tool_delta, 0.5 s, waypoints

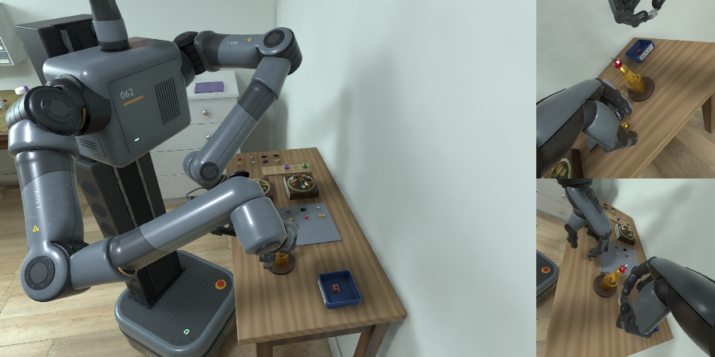R 12 540 441, 0 100 0, 40 0 92, 3, tips 17 31 107, 25 58 109, 6 44 66, -13 42 59. L -69 611 593, 0 100 0, -99 0 11, 29, tips 17 -24 124, 26 -69 124, 6 -70 124, -13 -40 66. Base. Camera 1441, 0 59 81, 100 0 0

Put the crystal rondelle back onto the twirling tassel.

R509565478500500500497t501504499i500497498m500500500r500500500 L500500500500500500501t500500500i500499500m500500500r500500500
